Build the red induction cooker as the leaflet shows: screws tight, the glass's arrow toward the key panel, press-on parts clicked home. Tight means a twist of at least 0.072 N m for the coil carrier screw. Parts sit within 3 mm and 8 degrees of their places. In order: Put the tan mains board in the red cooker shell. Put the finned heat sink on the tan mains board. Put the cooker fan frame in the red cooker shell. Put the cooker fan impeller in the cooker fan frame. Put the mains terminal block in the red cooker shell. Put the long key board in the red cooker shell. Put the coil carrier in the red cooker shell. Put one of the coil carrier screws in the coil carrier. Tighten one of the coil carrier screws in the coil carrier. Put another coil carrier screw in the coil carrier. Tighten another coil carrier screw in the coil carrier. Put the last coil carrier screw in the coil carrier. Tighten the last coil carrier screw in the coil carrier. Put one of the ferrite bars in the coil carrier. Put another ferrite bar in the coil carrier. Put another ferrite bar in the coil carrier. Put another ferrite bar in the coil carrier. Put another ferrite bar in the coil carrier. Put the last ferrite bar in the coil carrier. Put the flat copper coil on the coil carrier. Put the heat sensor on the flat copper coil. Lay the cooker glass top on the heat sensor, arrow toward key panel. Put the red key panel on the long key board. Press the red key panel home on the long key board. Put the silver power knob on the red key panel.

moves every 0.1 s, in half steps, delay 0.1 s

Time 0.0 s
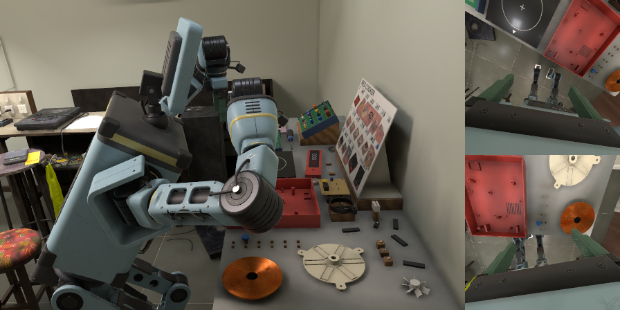C523 R503613480500600501519501402110e501595412 L482596557500600501519501402110e466573625

hold
R500502500 L500502500
Re497496496 Le500496502
Re497490494 Le499490504
Re495486493 Le499486506
Re494486491 Le500484508
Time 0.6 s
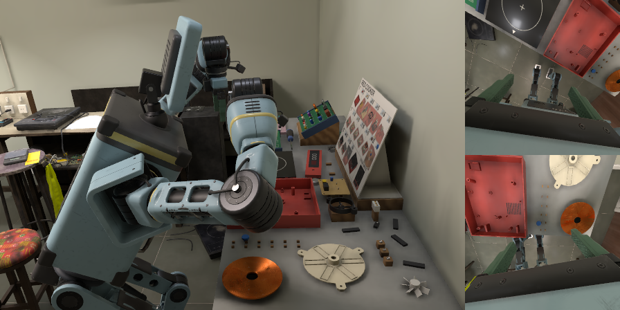C523 R503613480501600501519501402110e500593411 L482596557500600501519501402110e466571626

Re494484491 Le498482509
Re494482491 Le498480509
Re495484493 L500500500e499484506
R500498500e495486493 Le499486504
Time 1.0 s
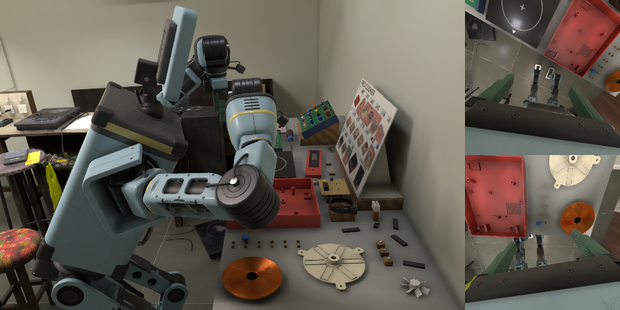C523 R503613480501600501519501402110e499589409 L482596557501600501518500402110e465567628

Re498492498 L500500500
hold
hold
hold
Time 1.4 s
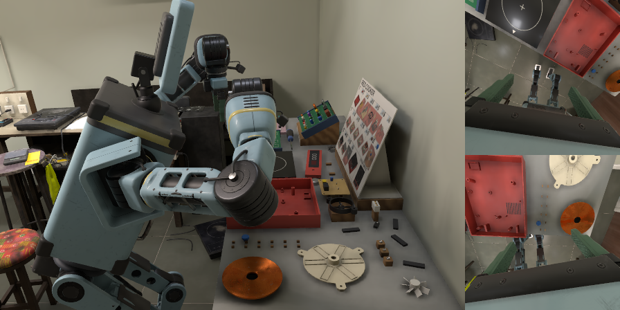C523 R503613480500600501519501402110e498588409 L482596557500600501519501402110e465566628

hold
L499502515500500498500
L498506531501500496500
L496510554501500494500
L496514572502500491500
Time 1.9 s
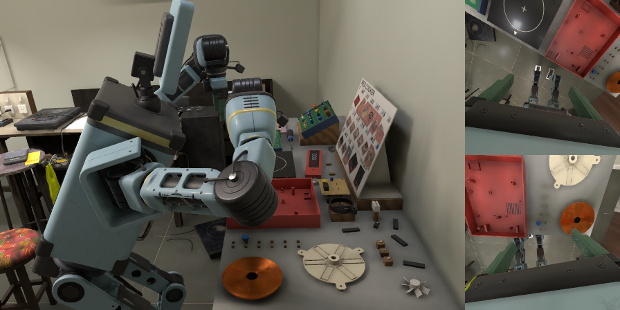C523 R503613480500600501519501402110e498588409 L482597561502600501518501402110e462569633

L496516586502500491500e436518567
L495518591502500489500e420516570
L493516593502500489500e419526567
L493518593502500489500e424540560
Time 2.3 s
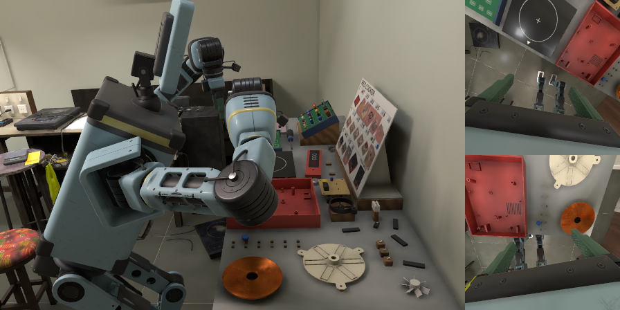C523 R503613480501600501519501402110e498588409 L481600580510599502518500402110e446574648

L496518595502498489500e424544551
L496518595504498489500e419542546
L494516587504500489500
L494512576502500491500
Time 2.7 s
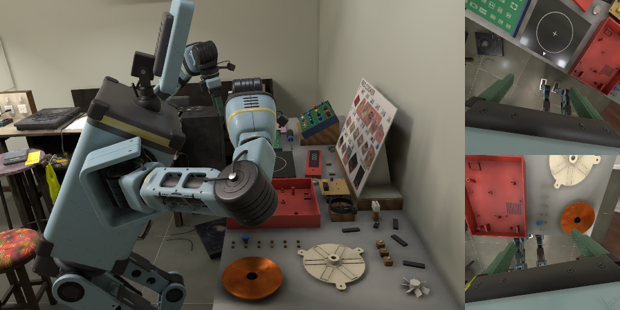C523 R503613480500600501519501402110e498588409 L480604600518598503519500402110e429583658

L496510556501500494500
L499508537501500496500
L499504516
L499500504
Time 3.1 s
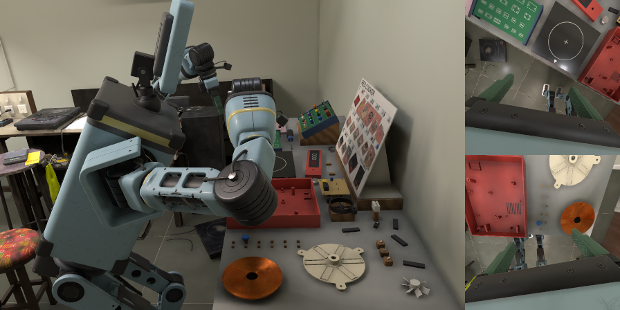C523 R503613480501600501519501402110e498588409 L479606611522597504519500402110e421587661

hold
hold
hold
R496500503502500502500
R493502505503502504500
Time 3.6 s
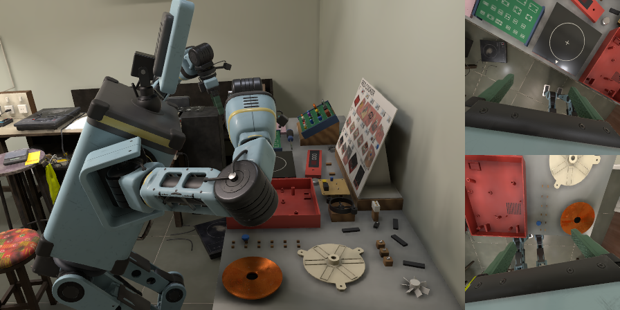C523 R503613480500600501519501402110e498588409 L479606611522597504519500402110e421587661

R489504508505502507500
R484504513508502511500e497500496
R481504518511504514500e495496495
R476502523513508516500
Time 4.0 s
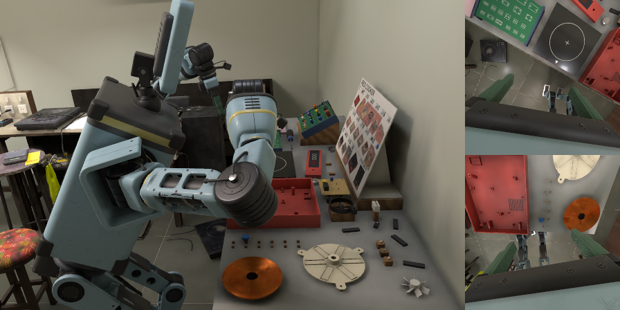C523 R501613482494600506517507402110e498588408 L479606611522597504519500402110e421587661

R471502528516510519500
R467500531519510523500e497508494
R464496533519512527500e494504491
R460490536520514531500e494504489
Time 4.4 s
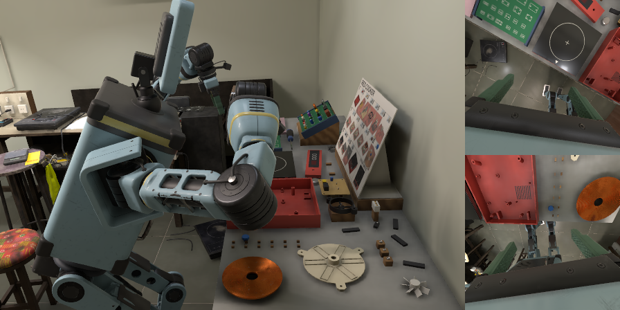C523 R494614489480596519508521403110e497589407 L479606611522597504519500402110e421587661

R457484541523516534500e494508489
R458478545524520538500e491504487
R460472546524524542500e491508487
R462460548525526546500e491510487
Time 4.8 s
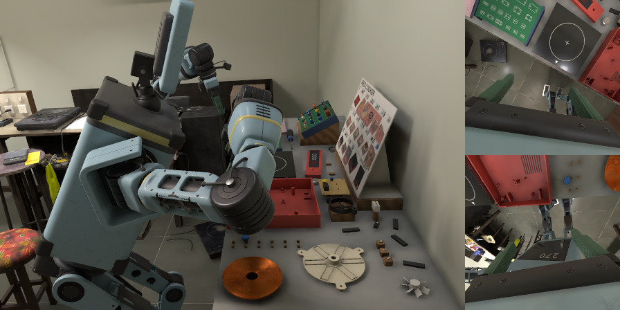C523 R485610498460583538488536408110e496590405 L479606611522597504519500402110e421587661

R466452547524528550500e491510487
R475446548523532555500e489508488
R485436550522536559500e489508486
R499430547520538563500e489512488
